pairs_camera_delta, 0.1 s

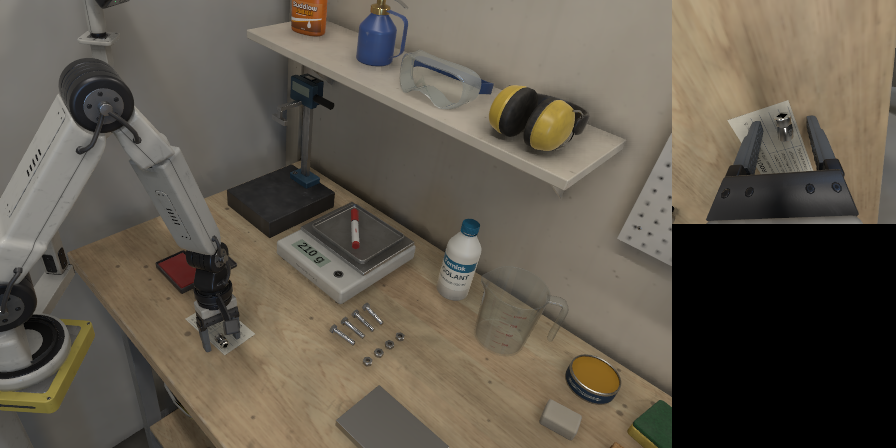R -221 221 1017, 3 88 47, -81 30 -50, 50. Camera 820, 8 -80 -60

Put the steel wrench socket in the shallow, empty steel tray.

position x=+0 y=+1 z=-1 grip=-38
